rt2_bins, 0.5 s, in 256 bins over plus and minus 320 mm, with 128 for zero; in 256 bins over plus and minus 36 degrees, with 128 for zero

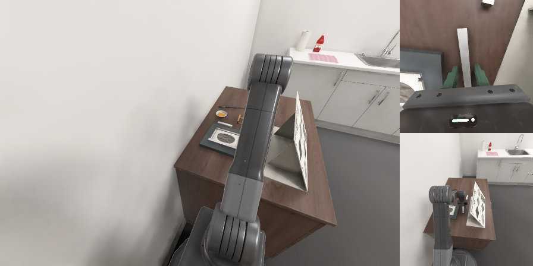R 633 -34 14, -1 0 -100, 13 -99 0, 36. Base. Head 22 42. Camera -90 32 660, 69 28 -67, 38 -93 0

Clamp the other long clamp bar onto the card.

0 128 128 130 128 128 128 254 128 128 128 128 128
